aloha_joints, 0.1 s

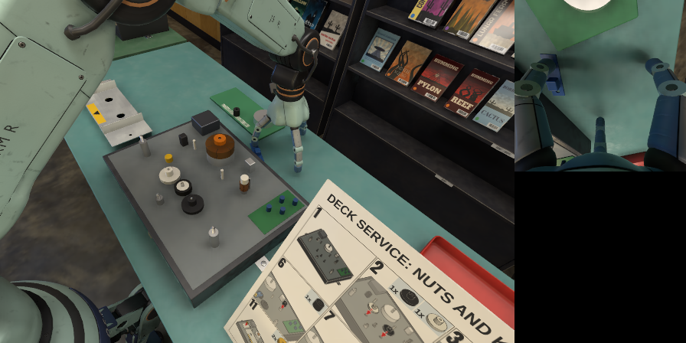R joints -3 33 82 -5 52 60, 564 15 821, 4 -5 -100, 58 -81 7, 140, tips 0 -77 146, 67 39 147, -68 39 147. Torso joints 155. Base. Camera 138 -286 1295, 49 45 -75, 72 -69 6
[-0.050, 0.574, 1.422, -0.085, 0.909, 1.055, 0.98, 0.000, -0.077, 0.146, 0.067, 0.039, 0.147, -0.068, 0.039, 0.147, 0.155, 0.000, 0.000, 0.000]

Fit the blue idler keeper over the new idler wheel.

[-0.043, 0.581, 1.411, -0.086, 0.912, 1.049, 0.98, 0.000, -0.078, 0.146, 0.067, 0.039, 0.147, -0.067, 0.039, 0.147, 0.155, 0.000, 0.000, 0.000]
